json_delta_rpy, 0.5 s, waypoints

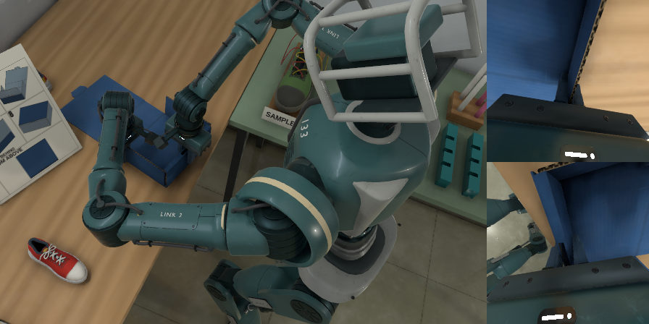R 389 68 836, 1 0 -100, 100 7 1, 18. L 516 171 815, 0 2 -100, -6 100 2, 3. Base. Camera -32 585 1838, 25 -50 -83, -78 -61 13

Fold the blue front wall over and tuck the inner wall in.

{"right": {"position": {"x": -2.3, "y": -0.1, "z": -1.0}, "rotation": {"roll": 0.0, "pitch": 0.2, "yaw": 0.1}, "grip": 0.11}, "left": {"position": {"x": -1.1, "y": -0.4, "z": -7.0}, "rotation": {"roll": 0.0, "pitch": 0.2, "yaw": -0.4}, "grip": 0.03}, "base": {"forward": 0.1, "left": 0.0, "turn_left": 0.0}}
